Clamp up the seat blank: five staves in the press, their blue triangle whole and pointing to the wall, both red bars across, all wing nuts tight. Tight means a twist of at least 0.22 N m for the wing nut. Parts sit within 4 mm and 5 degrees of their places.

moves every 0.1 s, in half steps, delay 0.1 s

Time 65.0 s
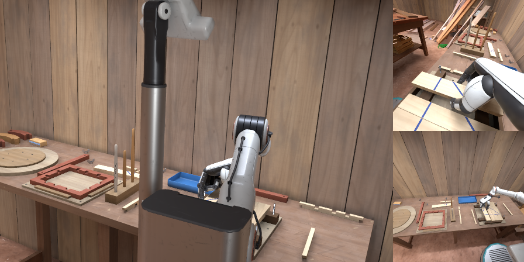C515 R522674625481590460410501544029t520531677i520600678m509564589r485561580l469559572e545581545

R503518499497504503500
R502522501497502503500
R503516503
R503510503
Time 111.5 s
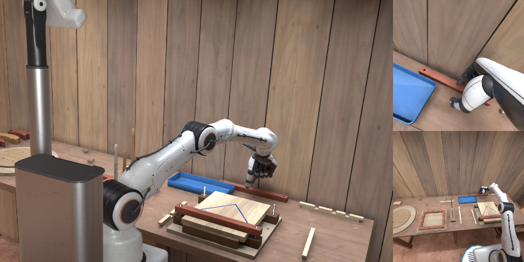C515 R571679690478597509545502589026t521533677i521600678m509562605r486557593l469555584e507596576

hold
R499498497503500499500
R499498497
Rt500501500
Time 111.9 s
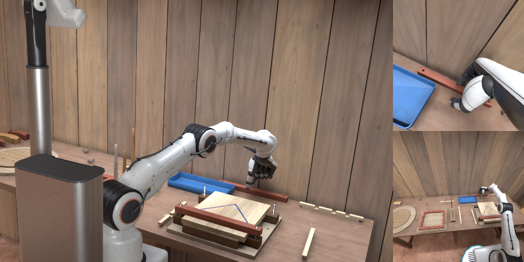C515 R572680691478597510545501589026t521533677i521600678m509562605r486557593l469555584e507598577

Rt500495500i500505500
Rt500489500i500510500
Rt500484500i500515500
Rt500482500i500517500
Rt500483500i500517500
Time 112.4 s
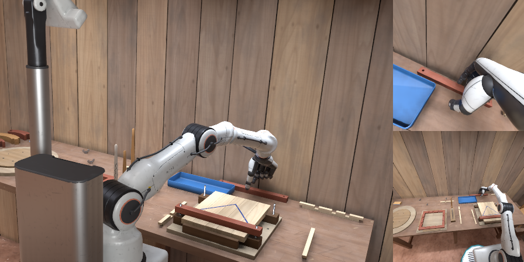C515 R572680691478597511545500589041t521524677i521609679m509562605r486557593l469555584e507598577

Rt500488500
hold
hold
hold
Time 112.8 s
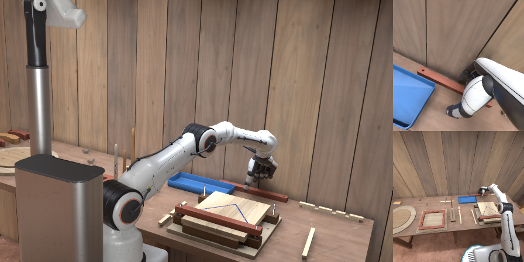C515 R572680691478597511545500589066t521506677i521626679m509562605r486557593l469555584e507598577

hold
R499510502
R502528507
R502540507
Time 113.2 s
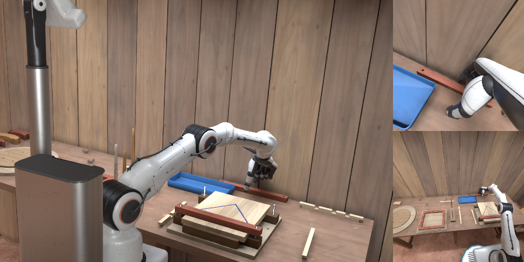C515 R572682692478597510545500589067t521506677i521626679m509562605r486557593l469555584e507599577

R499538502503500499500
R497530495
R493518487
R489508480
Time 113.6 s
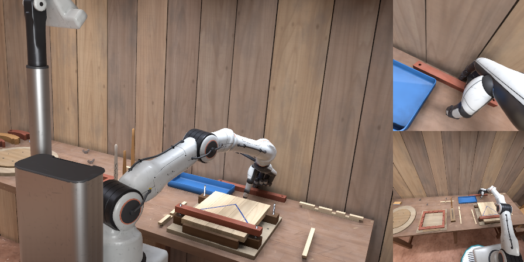C515 R572690692478597511545500589067t521506677i521626679m509562605r486557593l469555584e508603578

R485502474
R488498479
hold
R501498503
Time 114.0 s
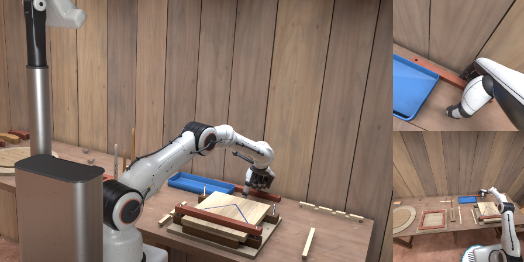C515 R570691688479597512545499589067t521506677i521627678m509562605r486557593l469555584e507596576

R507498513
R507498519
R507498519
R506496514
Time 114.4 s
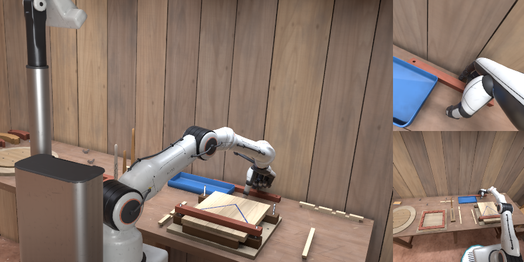C515 R571691691479597511545500589067t521506677i521627679m509562605r486557593l469555584e508601577

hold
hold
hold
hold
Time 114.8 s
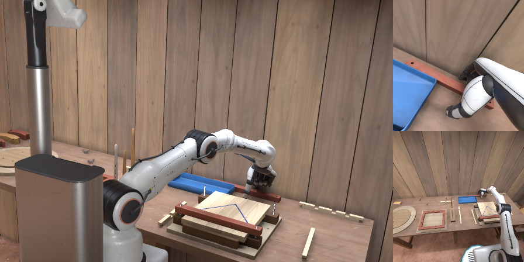C515 R572691693479597511545499589067t521506677i521626679m509562605r486557593l469555584e508604578

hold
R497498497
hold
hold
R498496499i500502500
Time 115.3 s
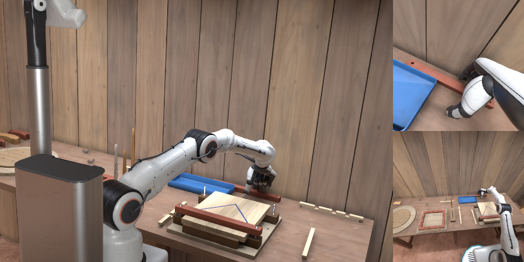C515 R572691692479597511545499589067t521506677i521627679m509562605r486557593l469555584e508603578

R487498507500502500500t500506500i500496500
R477500514t500511500i500491500
R473500519498502499500t500511500
R476500518498504499500t500510500i500490500
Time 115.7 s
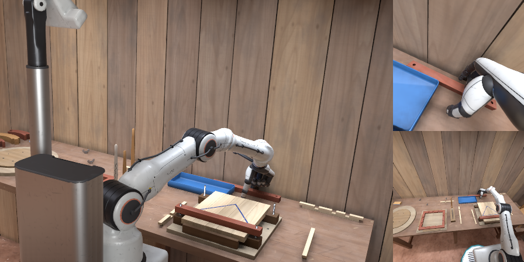C515 R569691694479597512546500589060t521511677i521623679m509562605r486557593l469555584e507603579

R482498511t500509500i500490500
R493498502500500500500t500502500i500497500
Rt501514498i501486498m500500497r499501497l501501498
Rt500501500i500497500m500500501r499500500l501500500
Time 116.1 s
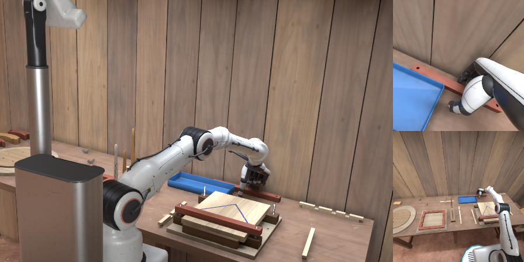C515 R566691697479597511547500588044t521522677i521612679m509562605r486557593l469555584e505603580

Rt500506499i500491499m499500500
Rt500513498i501485498m500500497r500500498l500500498
R500498500502500501500t500504500i500495500m500500501r500500501l500500501
R501496503t500502501i500503501l500500501
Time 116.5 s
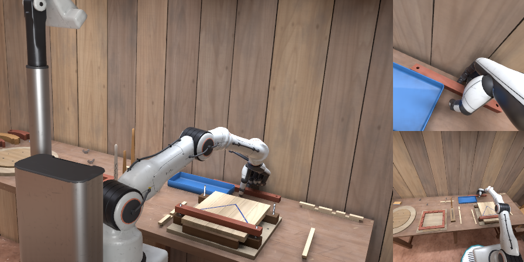C515 R566691697479597511547500588030t521530676i522601677m509561604r486557593l470555584e505603580

R501496503t500499501i499508501
R501496503
R501498503t500504500
R503498503t500504500
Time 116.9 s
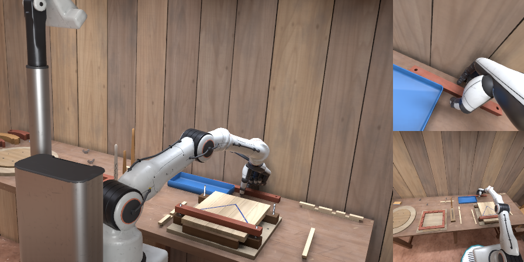C515 R567691698478597511547500588027t522534676i522604678m509561606r486557594l469555585e506605581

R503496505t500504500
Rt500503500
Rt500503500
hold
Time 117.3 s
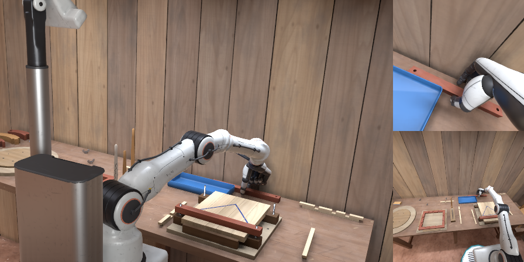C515 R567691699478597512547500588022t522538676i522602678m509561606r486557594l469555585e506606581

Rt500503500
Rt500507498i500491498m500500498r500500499l501500499
Rt501520494i502479495m500500496r500500496l501501496
Rt503530490i504469491m500499495
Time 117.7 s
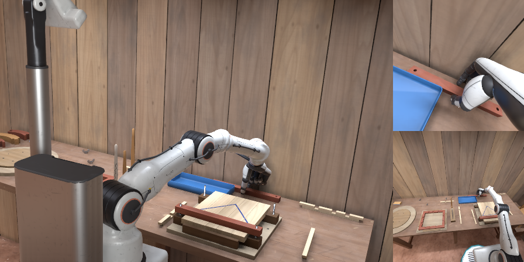C515 R567691699479597512547499588011t522546675i522594676m509561604r486557592l470556583e506606581

Rt503526491i504474492m500500495r500500496l501501496
R499488497t503527491i504474492m500500495r500500496l501501496
R497476497t503528490i504474491m500500495r500501496
R497456497i503473491m500500496r500501496l500501497
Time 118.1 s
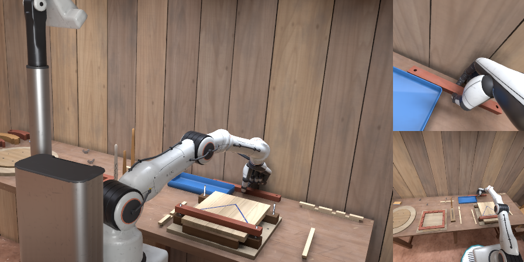C515 R567690699478597512547500588008t522547675i523592677m509561598r486557587l470557579e506606581

R496440499t503529490i503472491m500500496r500501496l500501497
R498434499m500500496r500501496l500501497
R497440497i504472490m500500496r500501496l500501497
R497460497
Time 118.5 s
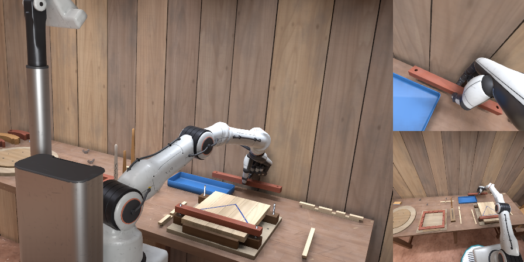C515 R567676699478597512547500588008t522548675i522593677m509561592r486558582l469558575e505600580

R497482497i504471490m500502498r499502498l500501498
hold
hold
R497496495m500501499r500502499
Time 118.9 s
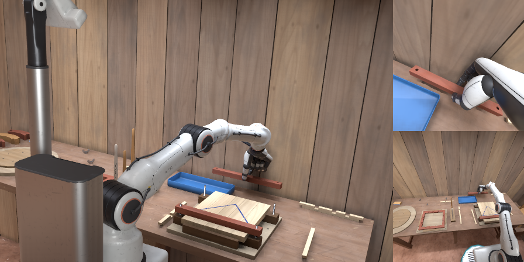C515 R567675699478597512547500588009t522548675i521592677m509563590r486560580l469559573e504600580

R493490475
R489484448
R483476426
R477476411500498500500
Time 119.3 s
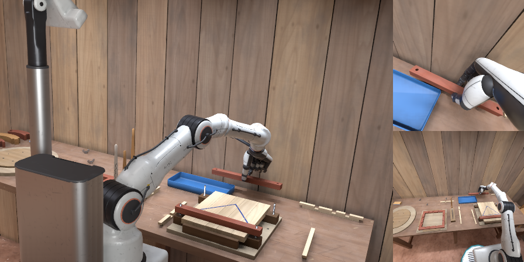C515 R565673691479597512547499588009t522548675i521592677m509564589r486561580l469559573e503591576

R476476409
R477478407499496502500
R473478406
R473478406499498502500
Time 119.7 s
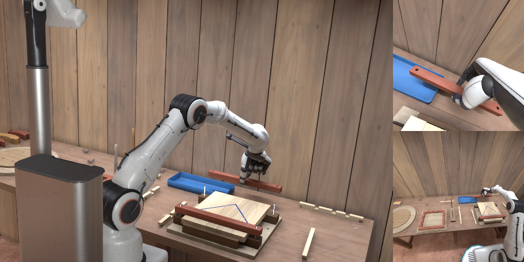C515 R561668671479597513546498589009t522548675i521592677m509564589r486561580l469559573e497571563

R472476408499496502500
R475476404
R478476409
R479480418
